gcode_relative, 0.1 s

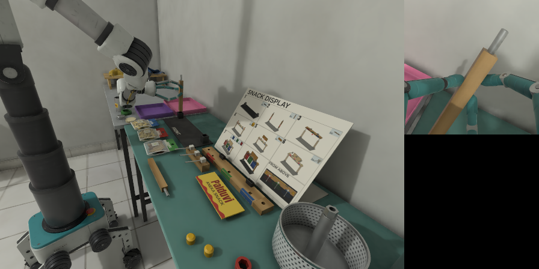R 669 -41 182, 95 -27 -11, -28 -96 1, 25, tips 0 -18 200, 16 11 200, -16 10 200. Base. Camera 29 -911 441, 62 65 -45, 74 -67 4

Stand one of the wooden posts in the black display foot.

G91 G1 X-1.7 Y0.7 Z-1.2 A-0.6 B-0.9 C0.5 S9.9
